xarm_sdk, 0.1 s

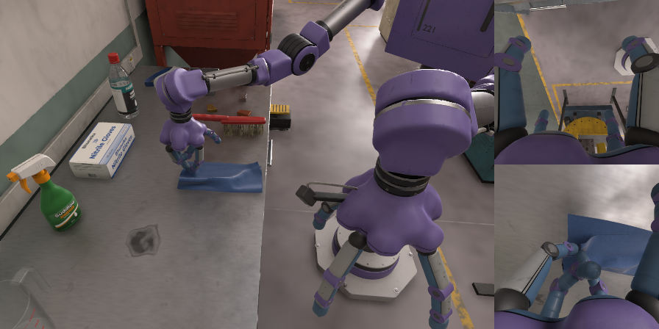R 748 -393 38, 1 -1 -100, -19 98 -1, 1, tips 0 -9 178, 140 0 160, 0 11 179, 26 0 113. L 787 200 252, -2 8 -100, -13 -99 -8, 195, tips 0 110 179, 110 0 179, 0 -110 179, -110 0 179. Camera 1112 256 702, -51 -54 -67, -73 68 1
right.set_servo_cartesian([748.1, -393.1, 38.5, -179.6, 0.3, -169.3])
right.set_gripper_position(3)
right.move_thumb(0.0, -9.2, 178.2)
right.move_index(140.3, 0.0, 160.4)
right.move_middle(0.1, 11.1, 179.4)
right.move_ring(25.6, 0.0, 113.4)
left.set_servo_cartesian([787.4, 199.5, 252.3, -175.6, 1.6, -7.2])
left.set_gripper_position(850)
left.move_thumb(0.0, 109.8, 178.8)
left.move_index(109.9, 0.0, 178.8)
left.move_middle(0.0, -109.9, 178.8)
left.move_ring(-109.9, 0.0, 178.8)

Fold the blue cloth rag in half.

right.set_servo_cartesian([743.8, -392.9, 49.4, -179.7, 0.2, -169.3])
right.set_gripper_position(0)
right.move_thumb(0.0, -8.2, 177.5)
right.move_index(139.8, 0.0, 160.2)
right.move_middle(0.1, 9.8, 178.8)
right.move_ring(25.5, 0.0, 114.0)
left.set_servo_cartesian([787.5, 199.4, 252.3, -175.6, 1.6, -7.2])
